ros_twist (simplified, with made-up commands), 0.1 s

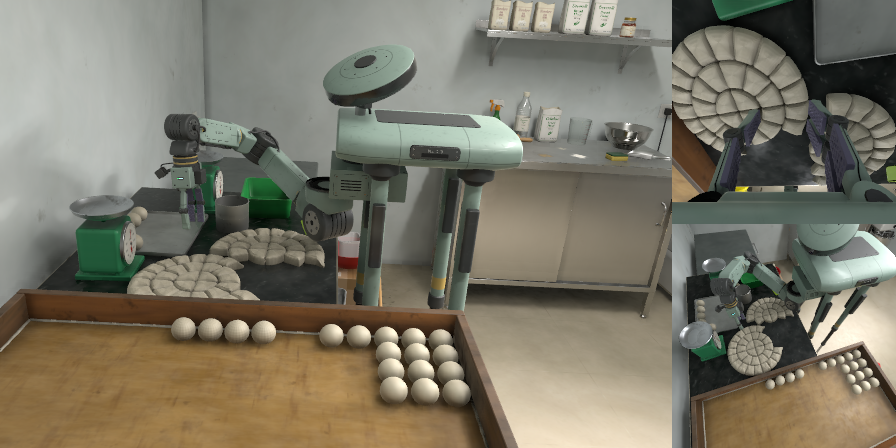R 591 79 145, -8 8 -99, -15 -99 -6, 60. Base. Camera 216 1521 717, -1 -93 -36, -100 -1 6

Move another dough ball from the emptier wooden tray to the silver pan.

twist: {linear: {x: -0.187, y: 0.186, z: 0.002}, angular: {x: -0.09, y: -0.21, z: 0.98}}
gripper: {position: 0.060}
cmd_vel: {linear: {x: 0.000, y: 0.000}, angular: {z: 0.00}}
